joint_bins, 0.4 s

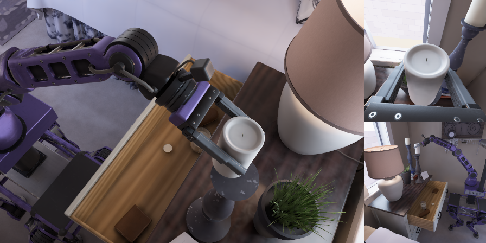R joints -5 34 24 33 -37 52 -158, 759 129 747, 92 1 -40, 0 -100 -1, 65. Torso joints 48. Camera 750 -118 1221, -21 43 -88, 86 51 5

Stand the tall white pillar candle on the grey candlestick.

129 147 135 96 135 137 105 175 128
